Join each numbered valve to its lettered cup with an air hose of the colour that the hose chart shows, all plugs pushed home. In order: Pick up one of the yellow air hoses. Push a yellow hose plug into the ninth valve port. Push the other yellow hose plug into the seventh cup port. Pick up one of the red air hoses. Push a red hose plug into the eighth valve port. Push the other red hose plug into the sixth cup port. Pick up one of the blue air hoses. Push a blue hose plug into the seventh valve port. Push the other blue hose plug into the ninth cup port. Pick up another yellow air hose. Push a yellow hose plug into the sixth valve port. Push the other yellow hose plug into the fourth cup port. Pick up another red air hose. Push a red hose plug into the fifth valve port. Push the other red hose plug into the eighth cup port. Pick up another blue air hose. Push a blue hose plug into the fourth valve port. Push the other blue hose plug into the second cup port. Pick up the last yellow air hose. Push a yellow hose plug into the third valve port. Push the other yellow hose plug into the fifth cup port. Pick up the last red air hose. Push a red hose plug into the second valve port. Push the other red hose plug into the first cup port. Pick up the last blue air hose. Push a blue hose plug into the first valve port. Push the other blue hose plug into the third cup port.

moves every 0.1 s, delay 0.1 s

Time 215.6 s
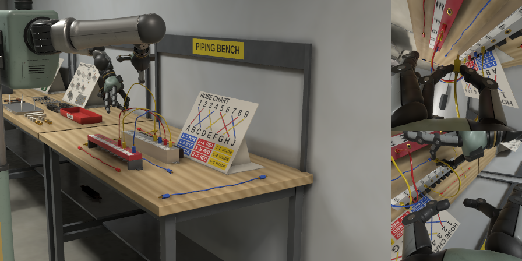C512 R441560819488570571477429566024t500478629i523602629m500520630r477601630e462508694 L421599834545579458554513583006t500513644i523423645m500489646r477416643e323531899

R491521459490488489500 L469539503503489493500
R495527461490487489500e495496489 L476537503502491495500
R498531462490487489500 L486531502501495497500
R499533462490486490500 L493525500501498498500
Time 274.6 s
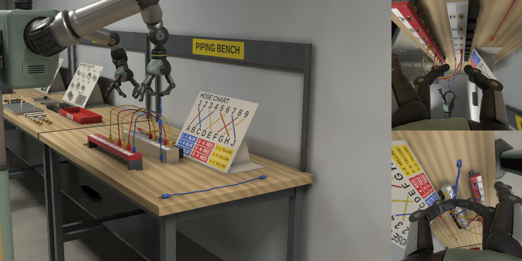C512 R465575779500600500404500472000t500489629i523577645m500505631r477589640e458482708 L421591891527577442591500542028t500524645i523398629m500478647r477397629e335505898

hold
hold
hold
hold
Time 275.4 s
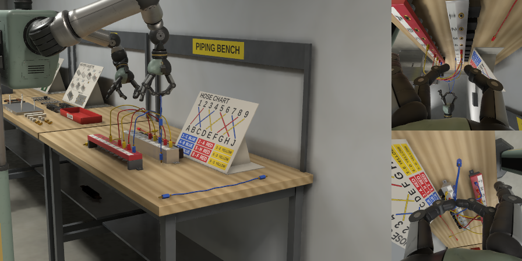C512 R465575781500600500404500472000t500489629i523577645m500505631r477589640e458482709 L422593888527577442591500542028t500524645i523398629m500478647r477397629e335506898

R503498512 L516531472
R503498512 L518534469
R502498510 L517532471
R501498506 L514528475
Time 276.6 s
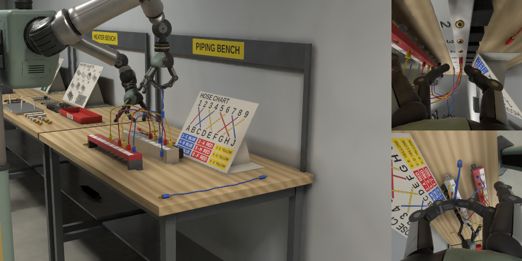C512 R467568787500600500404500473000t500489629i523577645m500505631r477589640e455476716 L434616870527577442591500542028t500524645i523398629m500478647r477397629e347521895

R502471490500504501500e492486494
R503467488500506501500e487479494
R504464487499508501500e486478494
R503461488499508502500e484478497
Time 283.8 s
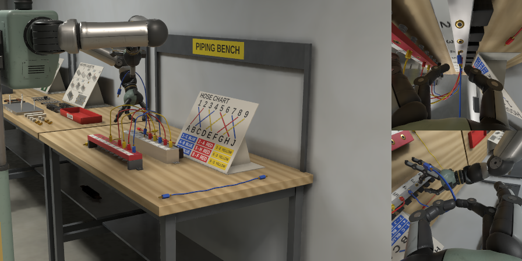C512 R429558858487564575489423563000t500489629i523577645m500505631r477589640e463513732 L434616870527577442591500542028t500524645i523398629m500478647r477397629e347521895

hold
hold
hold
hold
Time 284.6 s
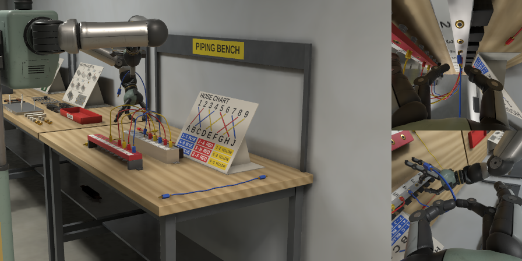C512 R429558858487564575489423563000t500489629i523577645m500505631r477589640e463513732 L434616870527577442591500542028t500524645i523398629m500478647r477397629e347521895

hold
hold
hold
hold
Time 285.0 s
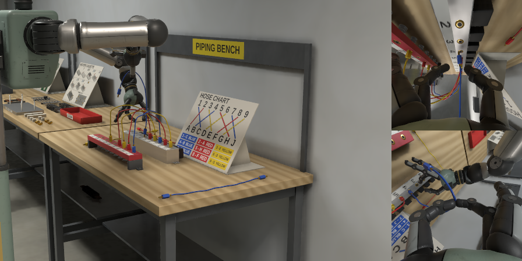C512 R429558858487564575489423563000t500489629i523577645m500505631r477589640e463513732 L434616870527577442591500542028t500524645i523398629m500478647r477397629e347521895

hold
hold
hold
hold
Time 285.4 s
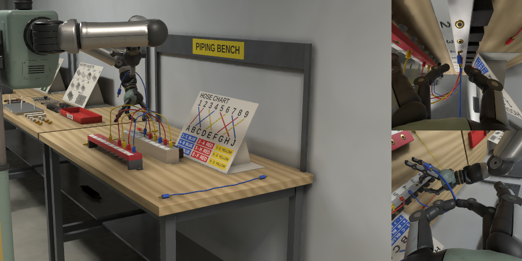C512 R429558858487564575489423563000t500489629i523577645m500505631r477589640e463513732 L434616870527577442591500542028t500524645i523398629m500478647r477397629e347521895

hold
hold
hold
hold
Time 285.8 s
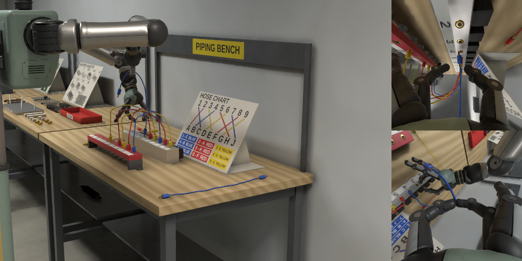C512 R429558858487564575489423563000t500489629i523577645m500505631r477589640e463513732 L434616870527577442591500542028t500524645i523398629m500478647r477397629e347521895

hold
hold
hold
hold
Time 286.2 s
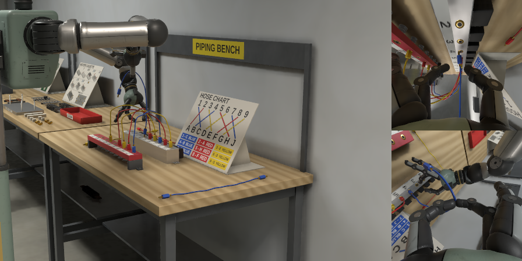C512 R429558858487564575489423563000t500489629i523577645m500505631r477589640e463513732 L434616870527577442591500542028t500524645i523398629m500478647r477397629e347521895

L503502495500502502500
L507506492500504505500
L512510488501505508500
L515512484501506510500
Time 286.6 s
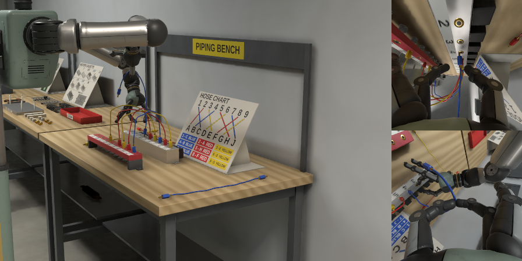C512 R429558858487564575488423563000t500489629i523577645m500505631r477589640e463513732 L436618868521578441592505539028t500524645i523398629m500478647r477397629e352521892

L514511483501506508500
L510510485501505506500
L505509487
L502507488t500498500m500502500
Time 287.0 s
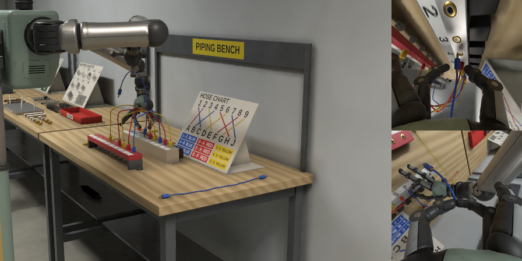C512 R429558857486564575489423563000t500489629i523577645m500505631r477589640e463513732 L442623862507580441594515531028t500524645i523398629m500478647r477397629e369523882

L500505491500500500500t500494500m500505500
L500503494m500505500
L500501496t500494500m500505500
L499500498t500494500m500505500
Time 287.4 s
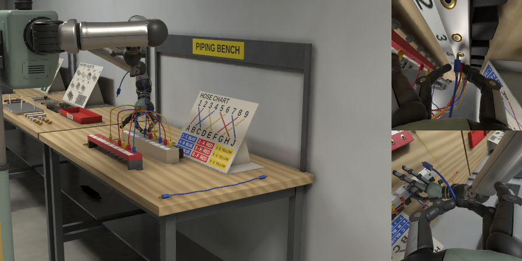C512 R429558858487564575489423563000t500489629i523577645m500505631r477589640e463513732 L442626859507580441594515531018t500519645i523398629m500483647r477397629e371526880

Lt500497499m500504499
Lt500489495i500503503m500516493r500503502
Lt500497500i500499500m500502500r500500499
Lt500495499i500500501m500506498r500501500
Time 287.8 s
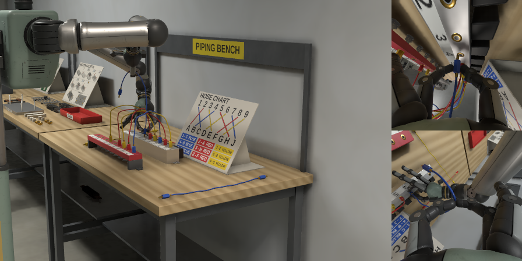C512 R429558858487564575489423563000t500489629i523577645m500505631r477589640e463513732 L442626859507580441594515531009t500514644i523398630m500488645r477399631e371526880

Lt500486494i500504503m500521490r500503502
Lt500477488i500506505m500535479r500503503
L499498499t500476486i500506505m500536477r500505504
R500498499 L499496499500499499500t500475486i500506505r500506505
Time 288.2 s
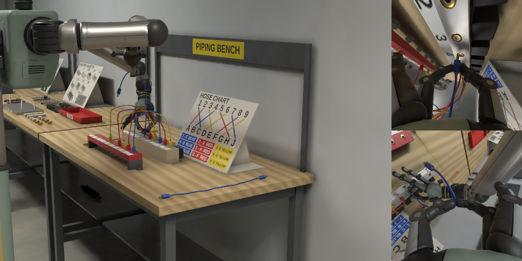C512 R429558858487564575489423563000t500489629i523577645m500505631r477589640e463513732 L442626859507580441594515531007t500513644i523403634m500489645r477402633e371526880

R500497500 L498494499500498498500t500476487i500506505r500506505
R500495500 L497495500500496494500i500507505r500507504
R500494500e500496500 L497495500499493489500r500507504
R500495500e500495499 L496497501499493489500i500503502r500507504
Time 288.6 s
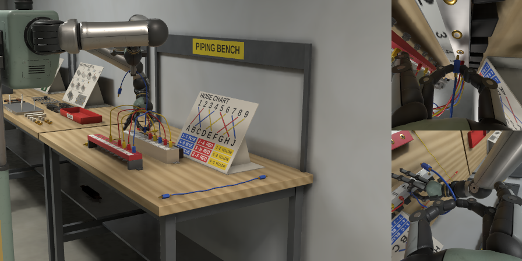C512 R430557858486564575489423563000t500489629i523577645m500505631r477589640e463512732 L442624859518579441593507537006t500513644i523410640m500489645r477411638e362526887

R500497500 L497497501499494492500i500503502r500505503
L499499499499497496500r500505503
Lr500505503
hold
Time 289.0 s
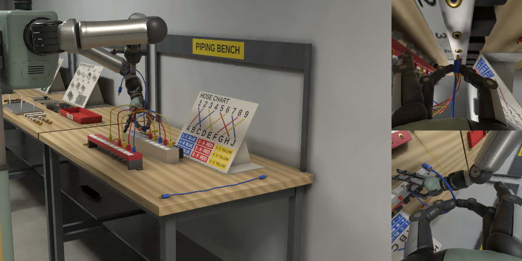C512 R430556858487564575488423563000t500489629i523577645m500505631r477589640e463511732 L442623859527576441591500542006t500513644i523413641m500489645r477416642e355528890

Lr500505503
hold
hold
hold
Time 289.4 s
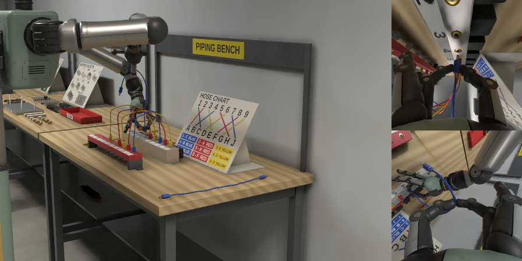C512 R430556858487564575489423563000t500489629i523577645m500505631r477589640e463511732 L442624859527576441591501542006t500513644i523413641m500489645r477421645e355528890

L499499499
Le503497497
hold
R499499498
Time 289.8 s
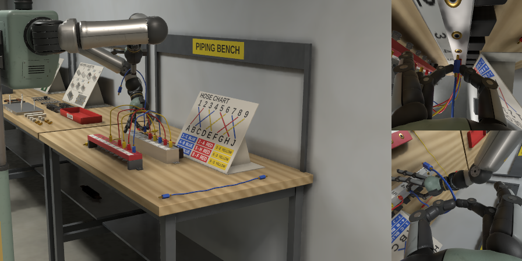C512 R430556858487564575489423563000t500489629i523577645m500505631r477589640e463511732 L442623859527576441591500542006t500513644i523413641m500489645r477422645e355527890

hold
hold
hold
R499498498
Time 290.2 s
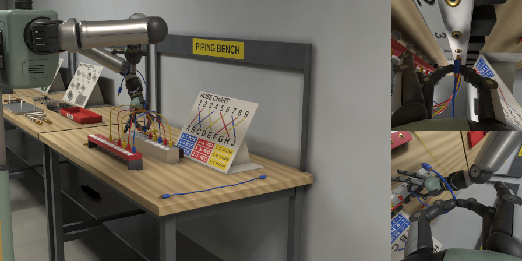C512 R430556858487564575489423563000t500489629i523577645m500505631r477589640e463511732 L442624859527576441591501542006t500513644i523413641m500489645r477422645e355527890

hold
hold
hold
hold
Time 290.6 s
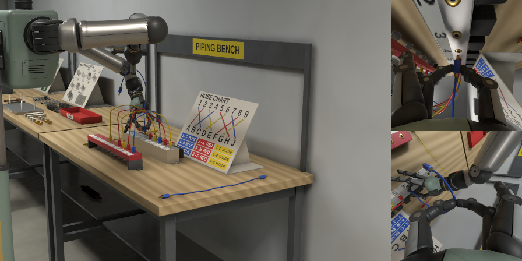C512 R430556858487564575489423563000t500489629i523577645m500505631r477589640e463511732 L442624859527576441591501542006t500513644i523413641m500489645r477422645e355527890

hold
hold
hold
hold
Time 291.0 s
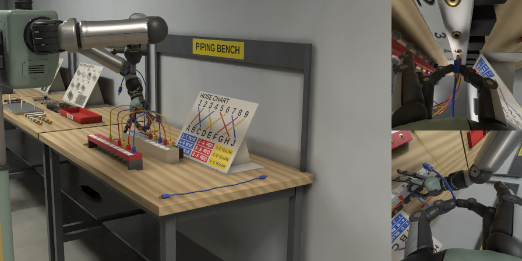C512 R430556858487564575489423563000t500489629i523577645m500505631r477589640e463511732 L442624859527576441591501542006t500513644i523413641m500489645r477422645e355527890

hold
hold
hold
R499501499 L500502499500500502500
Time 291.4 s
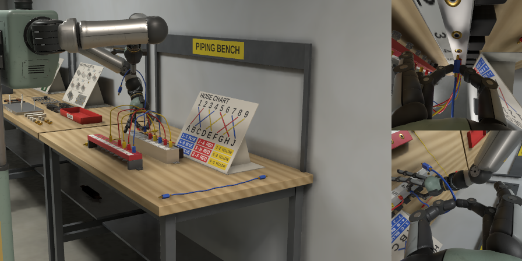C512 R430556858487564575489423563000t500489629i523577645m500505631r477589640e463511732 L442624859527576441591501542006t500513644i523413641m500489645r477422645e355527890

R499503499 L501505499499500504500
R500504498 L501506498
R500505498 L500507499
R499506498 L499507499
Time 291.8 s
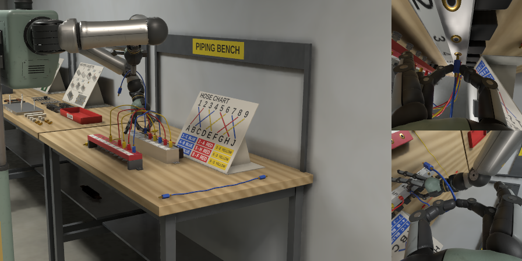C512 R430558858487564575489423563000t500489629i523577645m500505631r477589640e463512732 L442626859524577440591504542006t500513644i523413641m500489645r477422645e358528888

R499506499 L498507499
R499507499 L498509499
R500507499 L497511499
R500505499 L497512500
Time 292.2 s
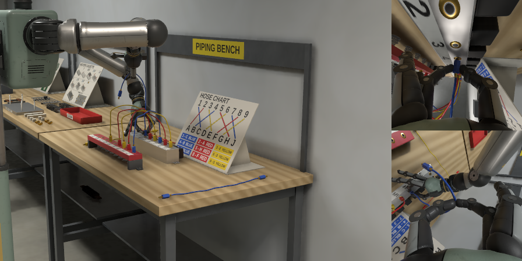C512 R430561858487564575488423563000t500489629i523577645m500505631r477589640e463514732 L442628859524576440591504542006t500512644i523413641m500489645r477422645e359530888

R500503499 L496514500
L496514500
R500500500 L496511500
L497508500
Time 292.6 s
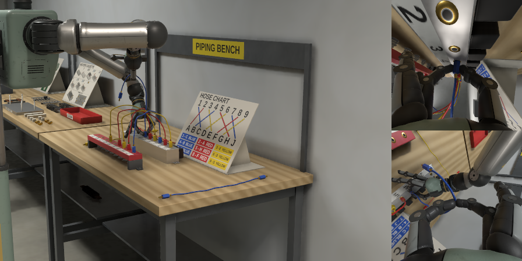C512 R430562858487564575488423563000t500489629i523577645m500505631r477589640e463515732 L442630859525576440591503541006t500512643i523413641m500488645r477422645e360531887

L498504499t500479489m500533480r500501500
L498502499t500484493m500526487
L498500499t500487495m500521490
Lt500490496m500518492
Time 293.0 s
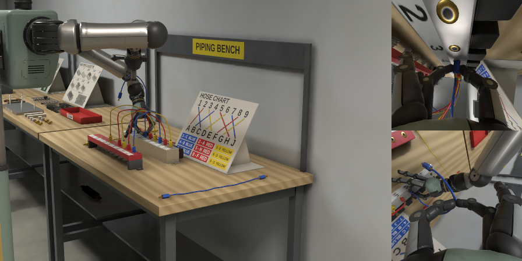C512 R430562858487564575489423563000t500489629i523577645m500505631r477589640e463515732 L442630859524577440591504542007t500512644i523413641m500488645r477423645e360531887

Lt500491497m500515494
Lt500492497m500512495
Lt500494498m500510496
L499501499t500495498m500508497
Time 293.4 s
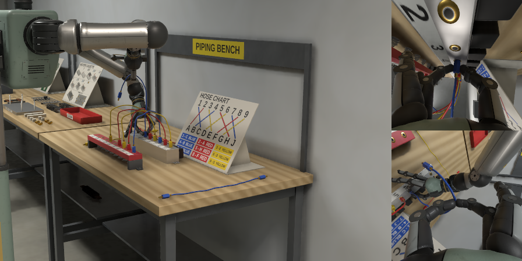C512 R430562858487564575489423563000t500489629i523577645m500505631r477589640e463515732 L442630859524577440591504542008t500513644i523413641m500488646r477423645e359531887

Lt500496499i500499499m500507498r500498499
Li500498499r500497499
Lm500507498r500496498
Lt500497499i500498499m500506498r500495498
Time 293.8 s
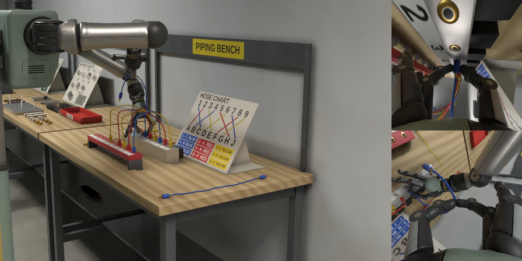C512 R430562858487564575489423563000t500489629i523577645m500505631r477589640e463515732 L442630859524577440591504542009t500514644i523412640m500487646r477420644e360531887

Li500496497m500505499r500494497
Lt500498499i500495496m500504499r500493496
Li500494496m500503499r500493496
Lt500499500i500493495m500503499r500493496
